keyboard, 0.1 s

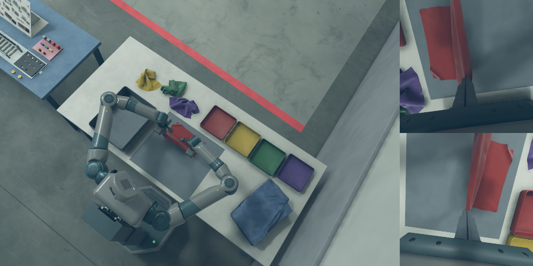R 57 2050 589, 0 100 1, 57 0 82, 1. L -152 2072 751, 1 100 0, -59 1 -81, 1. Base. Camera 2976, 5 94 34, 100 -5 0

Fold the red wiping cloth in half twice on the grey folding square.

R> a6 f5 s8 q2 L> a6 f3 s8 e2
